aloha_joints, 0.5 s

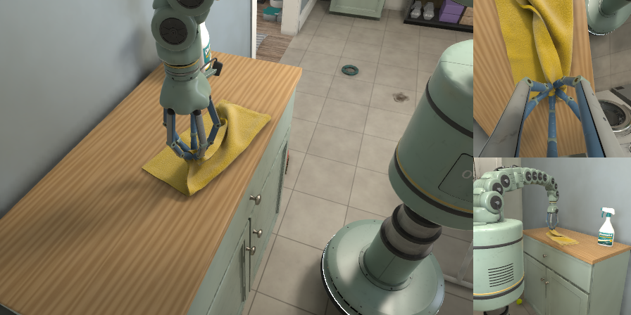R joints 66 25 0 5 0 28 -85, 296 -579 982, 2 -3 -100, 94 34 0, 6, tips 0 -7 193, 13 -4 193, 6 8 193, -6 9 193, -9 -3 193. Torso joints 235. Camera 703 -298 1484, -62 -27 -74, -38 93 -3
[1.146, 0.440, -0.002, 0.080, 0.003, 0.490, -1.491, 0.03, 0.000, -0.007, 0.193, 0.013, -0.004, 0.193, 0.006, 0.008, 0.193, -0.006, 0.009, 0.193, -0.009, -0.003, 0.193, 0.235]

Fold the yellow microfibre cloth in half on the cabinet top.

[1.139, 0.427, -0.011, 0.096, 0.007, 0.489, -1.502, 0.09, 0.000, 0.011, 0.185, -0.010, 0.004, 0.182, -0.009, -0.014, 0.181, 0.008, -0.012, 0.181, 0.017, 0.006, 0.181, 0.235]
